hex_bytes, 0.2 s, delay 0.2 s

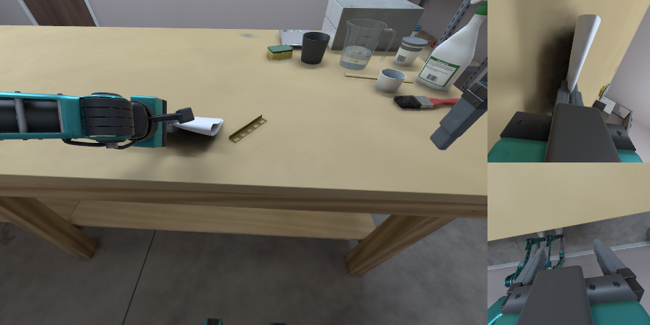R 355 210 234, 0 100 0, 100 0 -5, 94. L -179 317 407, 9 65 76, 7 -76 64, 6. Camera 361, 0 75 67, 100 0 0

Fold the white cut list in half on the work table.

8008008008008008000008017F68008008008007E0
